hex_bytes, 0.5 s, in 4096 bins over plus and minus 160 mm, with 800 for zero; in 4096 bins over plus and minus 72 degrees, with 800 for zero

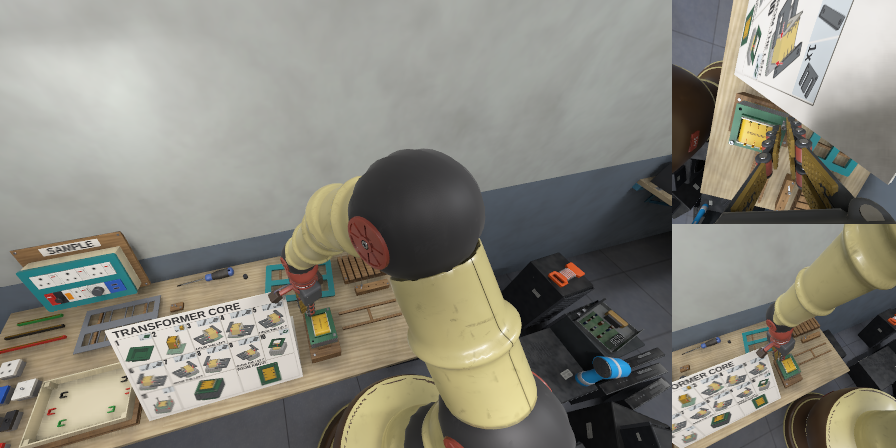R -78 790 356, 0 100 0, -58 0 82, 9. Base. Camera 1684, 0 75 66, 100 0 0

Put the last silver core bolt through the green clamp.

79B8007588067FD815D5E800800800
